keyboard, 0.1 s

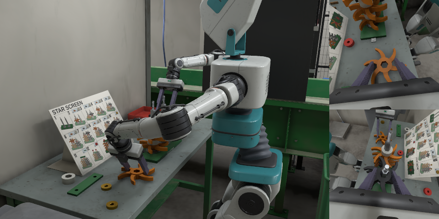R -2 444 1536, -24 82 -53, -91 0 41, 55. L -110 597 1202, 23 82 52, 92 0 -40, 76. Base. Camera 630, 0 27 96, 100 -1 0

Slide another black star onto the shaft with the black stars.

R> x11
